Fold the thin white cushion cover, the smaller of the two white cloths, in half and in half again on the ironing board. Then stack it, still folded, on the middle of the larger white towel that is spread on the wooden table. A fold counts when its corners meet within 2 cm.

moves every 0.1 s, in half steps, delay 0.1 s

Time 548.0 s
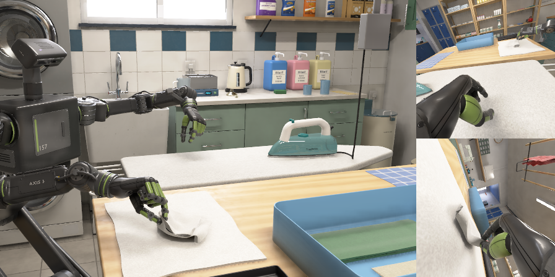C514 R474607477556563447582447524000t514539623i517553624m507545563r490543556l478542551e352601500 L481600644476589461436515575017t515476624i515431625m506457574r490460566l479461560e424580730

hold
hold
hold
R497498495510498500500
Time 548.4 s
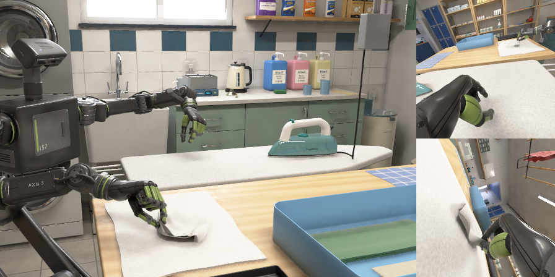C514 R473609477555565448582448522000t514539623i517553624m507545563r490543556l478542551e352602500 L481600644476589461436515575017t515476624i515431625m506457574r490460566l479461560e424580730

R493498493518496499500
R492496490524496501500
R492500490526496501500
R492498488526496501500
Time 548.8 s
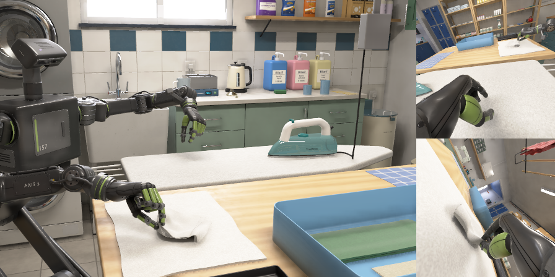C514 R472609476556572459582446516000t514539623i517553624m507545563r490543556l478542551e351599499 L481600644476589461436515575017t515476624i515431625m506457574r490460566l479461560e424580730

R492500490526496501500
R494496491522496500500
R493500493520496500500
hold
